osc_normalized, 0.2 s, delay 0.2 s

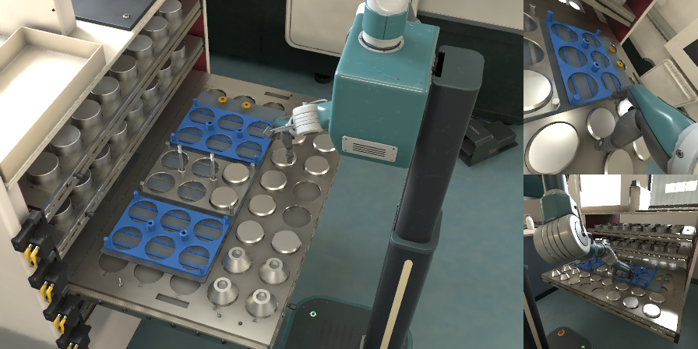R 299 -315 60, 2 0 -100, 63 -77 2, 85, tips 15 -3 125, 24 97 126, 6 97 125, -10 40 66, -21 39 59. Base. Camera -23 999 1394, 19 -66 -73, -96 -29 1

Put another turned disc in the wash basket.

[-0.001, 0.003, -0.003, 0.004, -0.002, -0.002, -0.77, 0.000, 0.000, 0.000, 0.000, 0.000, 0.000, 0.000, 0.000, 0.000, 0.000, 0.000, 0.000, 0.000, 0.000, 0.000, 0.000, 0.000, 0.000]
